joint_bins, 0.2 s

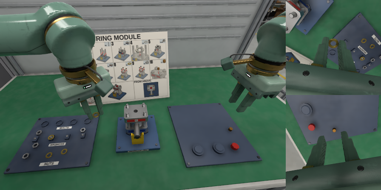R joints 125 59 -105 110 -113 111 -81, 469 -295 142, 0 0 -100, 100 8 0, 30. L joints 121 37 -96 116 -107 108 -102, 426 133 152, -1 1 -100, -58 82 1, 19. Torso joints 260. Base. Camera 183 0 434, 75 0 -67, 0 -100 0

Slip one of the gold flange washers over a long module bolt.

128 128 128 128 128 128 128 69 124 99 128 98 128 126 128 31 128 128 128 128
